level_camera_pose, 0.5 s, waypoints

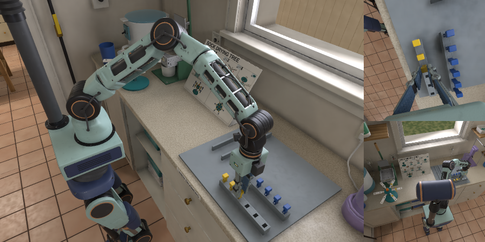R 194 711 512, 0 100 0, 86 0 51, 19. Base. Camera 793, 0 63 78, 100 0 0
R549678378500600500586500551019 B500500500

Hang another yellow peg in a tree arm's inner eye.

R547649380500600500586500551000
